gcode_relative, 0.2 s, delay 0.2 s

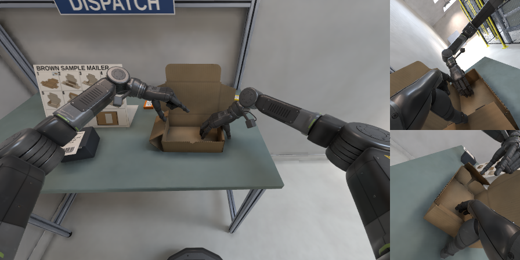R 554 -100 15, 5 2 -100, 3 100 3, 96, tips 15 -12 123, 21 105 124, 4 107 125, -13 106 121, -28 104 102. L 560 70 137, -2 -44 -90, 2 90 -44, 60, tips 14 4 125, 15 -99 126, 6 -44 74, -10 -40 66, -22 -39 60. Base. Head -1 42. Camera 93 -1 508, 72 -1 -70, -1 -100 0

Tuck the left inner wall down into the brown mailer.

T2 G91 G1 X-0.3 Y-11.9 Z-8.9 A2.4 B-0.5 C0.0 S71.2
T2 M100 (thumb) 0.0 0.9 -0.6
